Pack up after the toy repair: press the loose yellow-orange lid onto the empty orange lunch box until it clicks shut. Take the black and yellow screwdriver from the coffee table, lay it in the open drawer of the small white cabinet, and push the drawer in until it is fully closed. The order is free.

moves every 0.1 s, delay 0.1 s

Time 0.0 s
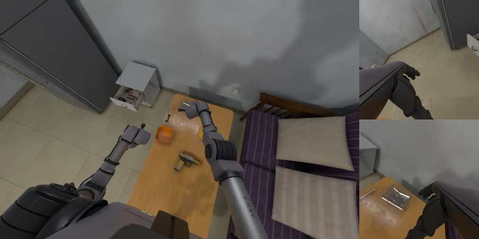C569 R522708353500600500534500594096t515488623i526605624m505606625r484606622l460602603e535613265 L421709294499600503600500508096t515512623i526395624m505394625r484394622l460398603e404647225 E520569

hold
E490500
E466500
E439500
E424500
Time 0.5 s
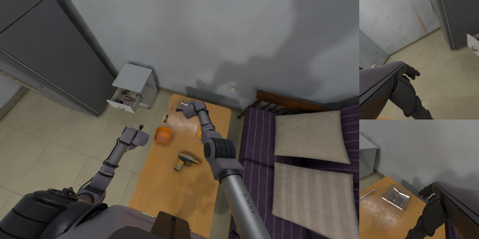C569 R515708354500600500528500596096t515488623i526605624m505606625r484606622l460602603e533613267 L418709288499600503599500515096t515512623i526395624m505394625r484394622l460398603e405647219 E516569

E432500
hold
hold
hold
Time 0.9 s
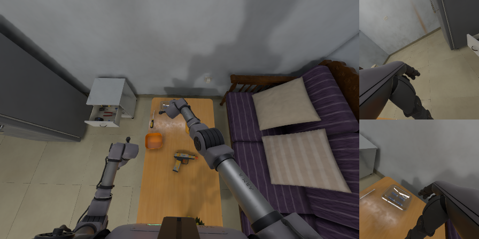C569 R484708354500600500502500600096t515488623i526605624m505606625r484606622l460602603e525613275 L408709266498600503592500540096t515512623i526395624m505394625r484394622l460398603e414647196 E501569

hold
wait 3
Lt501490501m500487497
Lt502484503m500485496
Lt504469503m500485495
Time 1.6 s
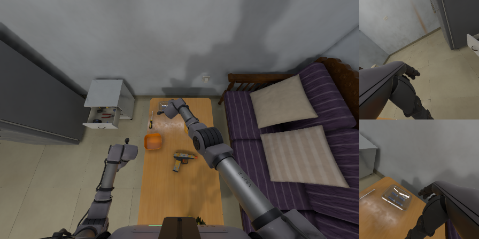C569 R483708354500600500501500600096t515488623i526605624m505606625r484606622l460602603e525613276 L408709265498600503591500541096t515509624i526395624m505390625r484394622l460398603e415647194 E500569

Lt504466500m500488496
Lt505463495
Lt505464489m500493498
Lt505466484m500494498
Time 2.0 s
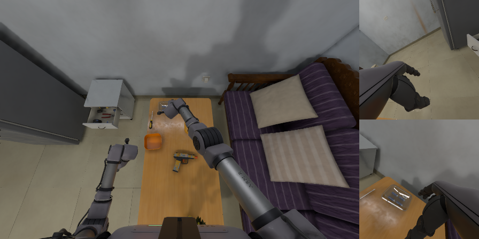C569 R483708354500600500501500600096t515488623i526605624m505606625r484606622l460602603e525613276 L408709265498600503591500541072t520470625i526395624m505372619r484394622l460398603e415647194 E500569

Lt505470480m500495498
Lt504474477
Lt503479478
Lt502487485
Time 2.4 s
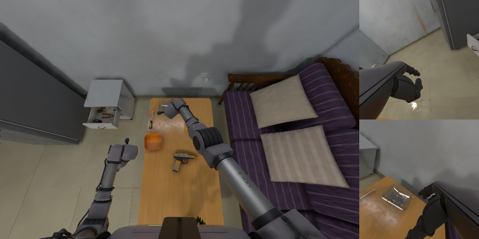C569 R483708354500600500501500600096t515488623i526605624m505606625r484606622l460602603e525613276 L408709265498600503591500541034t526430603i526395624m505366617r484394622l460398603e415647194 E500569

hold
Rt501506501m500510498
Rt502513502m500515496 Lt500497497
Rt503527503m500515495 Lt500498498
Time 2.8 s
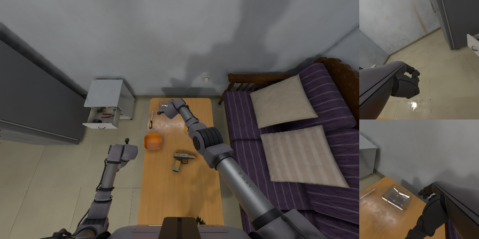C569 R483708354500600500501500600096t515490624i526605624m505609625r484606622l460602603e525613276 L407709265498600503591500541024t528419591i526393624m505366617r484394622l460398603e415647194 E500569

Rt504533502m500513495
Rt505536497m500509497
Rt505537491m500506498 Lt501498498
Rt505535486m500505498
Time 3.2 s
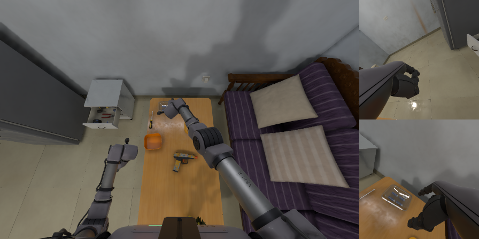C569 R483708354500600500501500600076t520526626i526605624m505628619r484606622l460602603e525613276 L408709265498600503591500541024t528419592i526393624m505366617r484394622l460398603e415647194 E500569

Rt505532481m500505498
Rt504527479m500504499 Lt500498498
Rt503522481
Rt502515485m500501500
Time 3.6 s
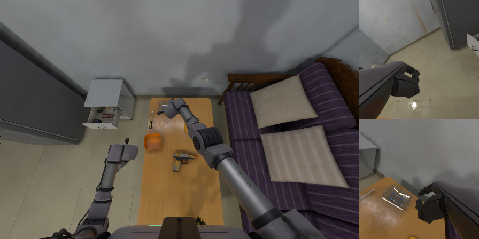C569 R483708354500600500501500600037t526568606i526605624m505634617r484606622l460602603e525613276 L408709265498600503591500541024t528419592i526393624m505366617r484394622l460398603e415647194 E500569

Rt501509490
hold
R501499501501500500500 L500500501501501500500
R503497509505500501500t501502497 L500499508506505502500
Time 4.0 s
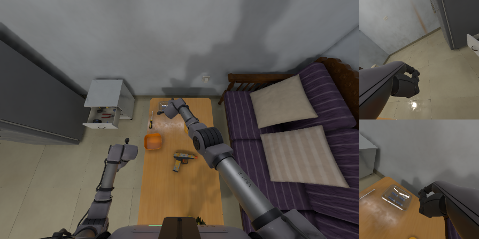C569 R483708354500600500501500600024t528581593i526606624m505635617r484606622l460602603e525613276 L408709265498600503591500541024t528419593i526393624m505366617r484394622l460398603e415647194 E500569

R507493519510499503500 L501497517511509504500
R513490527515499504500 L503494525517515506500
R516484535519498505500 L505492533523519508500
R517481535521497505500 L506489536524522509500
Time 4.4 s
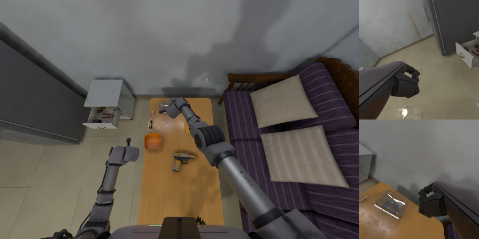C569 R485706362497599513500487599024t528581593i526607624m505635617r484606622l460602603e526611277 L408707271495598518596500529024t528419593i526393624m505366617r484394622l460398603e417647191 E500569

R516480532521496505500 L507487535523523510500
R512482524517496504500e497496501 L507487530518520509500
R511486516514496503500 L507489523514516508500
R508486513512496503500 L507490519512514507500
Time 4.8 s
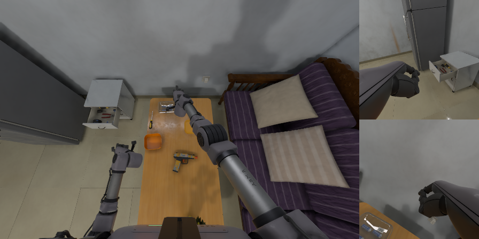C569 R492698375489591539497461592024t528581593i526607624m505635617r484606622l460602603e528610279 L410702287493588548600507500024t528419593i526393624m505366617r484394622l460398603e422646184 E500569

R507487511511496502500 L507491517511514506500
R507488509510496501500 L508491515509513506500
R506488508510496501500 L508491515508513507500
R507489505508496501500e507536473 L509491515508513507500
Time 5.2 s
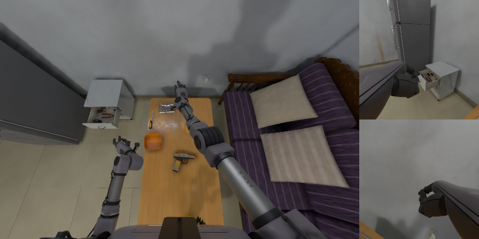C569 R494693380483585550493448585024t528581593i526607624m505635617r484606622l460602603e525613276 L413698294496580560597516484024t528419593i526393624m505366617r484394622l460398603e424646181 E500569

R506491503507497501500e512530479 L508493512507512506500
R503493502e509517488 L505496507505507504500
R500496501502499501500 L501498503
hold
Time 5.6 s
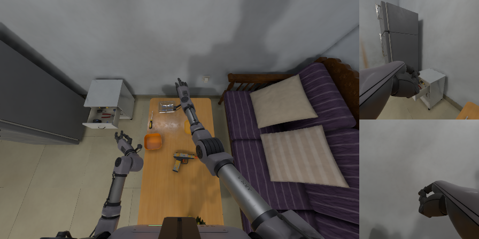C569 R497688383479579558489439579024t528581593i526607624m505635617r484606622l460602603e529624268 L417695300500573568591528470024t528419593i526393624m505366617r484394622l460398603e425646180 E500569

hold
R510498500501494499500 L504497506503507503500
R522495501502488498500 L510493513505514507500
R533492496503482496500 L516490518508521512500
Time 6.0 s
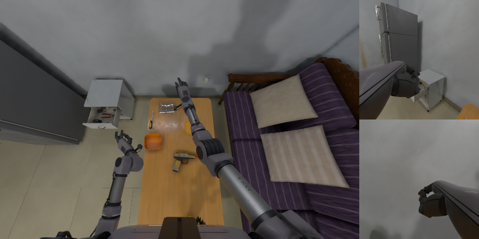C569 R497687383477578558487438578024t528581593i526607624m505635617r484606622l460602603e530625267 L417694301501572570589531467024t528419593i526393624m505366617r484394622l460398603e425646180 E500569

R538490490503477495500 L521488521510526515500
R538491480502475494500 L522488520510529516500
R535492473501475493500 L523488518509530517500
R531495466500475491500 L523489516508530517500
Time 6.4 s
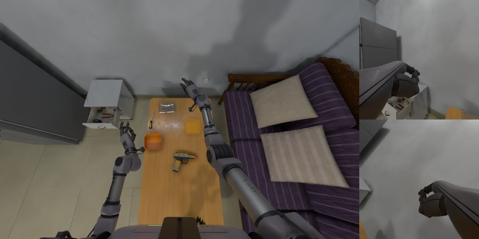C569 R511684379467578553460438568024t528581593i526607624m505635617r484606622l460602603e542633263 L425689309513564576566551445024t528419593i526393624m505366617r484394622l460398603e423646182 E500569

R529498462499475491500 L524490514507530517500
R527500459498475491500 L525492512506530517500
R525501457497476491500 L525493511506531517500
R523503456496478491500 L525494510505531517500
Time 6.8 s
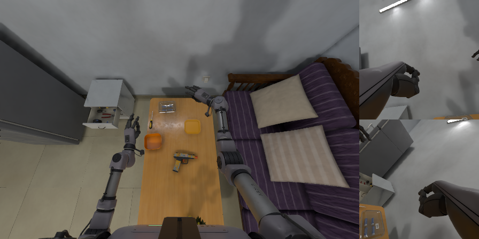C569 R522683365462583541435444552024t528581593i526607624m505635617r484606622l460602603e554639256 L435686314528562574529568432024t528419593i526393624m505366617r484394622l460398603e418646187 E500569

R522504455494479492500 L525496508504531518500
R522505455494480492500 L526498506503531518500
R521505456494480492500 L525500504502530517500
R520506455492481492500 L524501503501531517500
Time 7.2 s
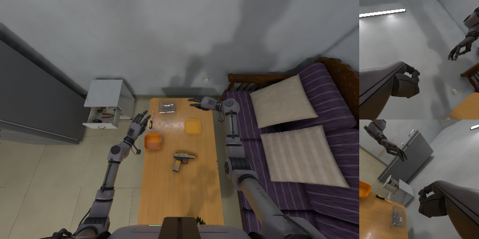C569 R532685344463590523414458529024t528581593i526607624m505635617r484606622l460602603e563642250 L447684317543567561475573437024t528419593i526393624m505366617r484394622l460398603e415647196 E500569

R520505455492481493500 L523503502500531517500
R520506454491482494500 L522504501499531518500
R518505457491483494500 L519505499496530518500
R514505464491486495500 L515505498494530517500
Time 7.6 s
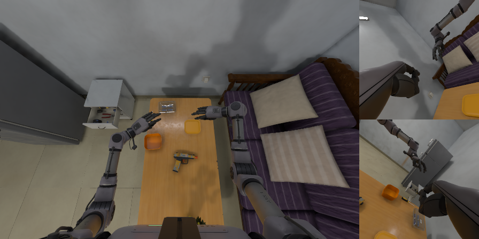C569 R541687325469595505405469508024t528581593i526607624m505635617r484606622l460602603e568644244 L457686317547578541434562458024t528419593i526393624m505366617r484394622l460398603e418649210 E500569

R510504474493490497500 L512504497492530517500
R505503487496495499500 L509503497489529516500
R501501495 L507502497486527515500
R500500500499499500500 L503500498486522512500
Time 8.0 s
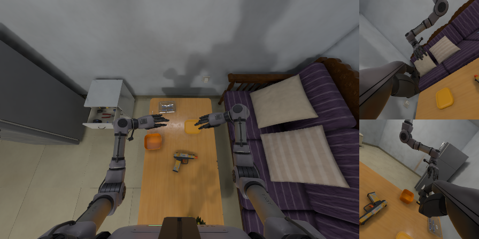C569 R545689313474596492403474497024t528581593i526607624m505635617r484606622l460602603e570644242 L462689315538592513409539487024t528419593i526393624m505366617r484394622l460398603e427649228 E500569

L501498499489516509500
L501499499493509505500
hold
hold
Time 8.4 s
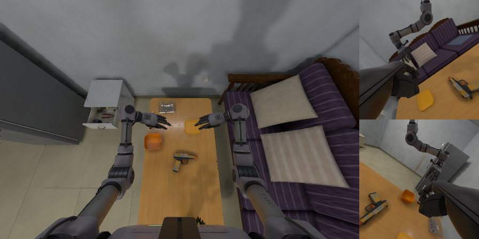C569 R546689313475596491403474496024t528581593i526607624m505635617r484606622l460602603e570644242 L462689313526596492404527504024t528419593i526393624m505366617r484394622l460398603e435646242 E500569

hold
hold
B506494500
B517485500
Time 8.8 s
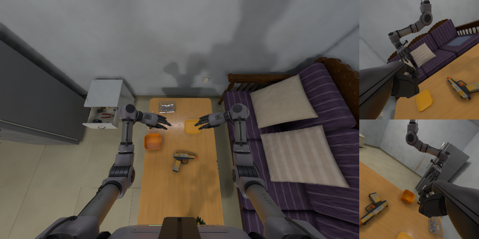C569 R545689313475596491403474496024t528581593i526607624m505635617r484606622l460602603e570644242 L462689313526596490404526505024t528419593i526393624m505366617r484394622l460398603e435646243 E500569

R502499502 L502499502 B530474500
B539466500
B543461501
B543462501
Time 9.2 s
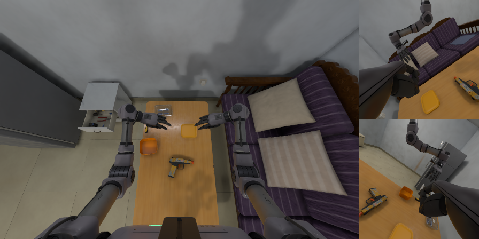C569 R545689313475596491403474496024t528581593i526607624m505635617r484606622l460602603e568644240 L462689313526596491404526505024t528419593i526393624m505366617r484394622l460398603e433646240 E500569

B539466501
B531473500
B519483500
hold
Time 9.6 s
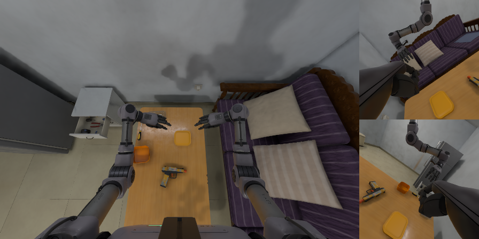C568 R546689313475596491403474496024t528581593i526607624m505635617r484606622l460602603e568644241 L462688313526596491404526505024t528419593i526393624m505366617r484394622l460398603e434646241 E500569

hold
hold
hold
hold
